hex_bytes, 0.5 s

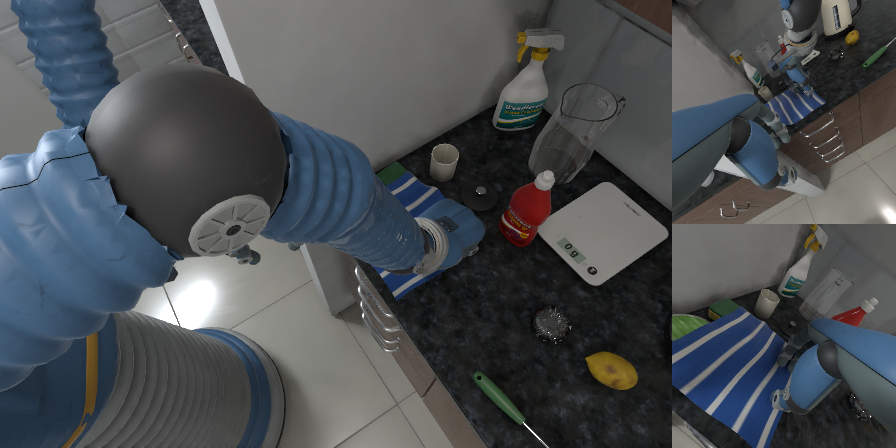R 126 839 379, 0 100 0, 74 1 67, 57, tips 27 33 198, 42 116 199, 11 116 199, -18 65 106. L -202 735 362, 0 100 0, -88 0 -47, 56, tips 26 -33 198, 41 -115 200, 11 -116 200, -18 -65 107. Camera 865, -9 87 48, 99 10 0

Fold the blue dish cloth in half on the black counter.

5AD7DB8037FA8007B0A0F8008008007F280D808800800800800800800800800800800800800A21800800800800800800800800800800800800
